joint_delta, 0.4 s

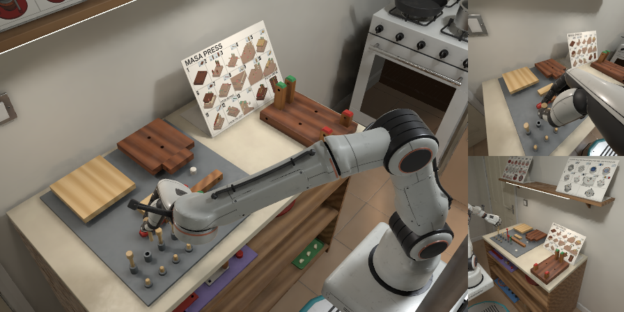R joints -58 18 94 -73 73 120, 552 462 201, 39 34 -85, 66 -75 1, 1, tips 22 51 176, 24 83 178, 10 64 89, -14 60 79, -32 59 72. Torso joints 480. Base. Camera -51 762 1070, 50 -50 -71, -70 -71 1

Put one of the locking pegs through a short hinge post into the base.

R509394589557518327499t503524492i503477491m500500500r499500500l500500500 B500500500
